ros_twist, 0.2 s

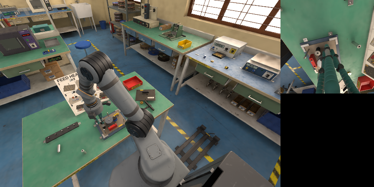R 498 107 54, 0 0 -100, 87 50 0, 19. Base. Camera 5 122 762, 56 -40 -72, -58 -81 0

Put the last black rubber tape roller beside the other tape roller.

twist: {linear: {x: 0.000, y: 0.001, z: -0.020}, angular: {x: 0.00, y: 0.00, z: 0.00}}
gripper: {position: 0.010}
cmd_vel: {linear: {x: 0.000, y: 0.000}, angular: {z: 0.00}}
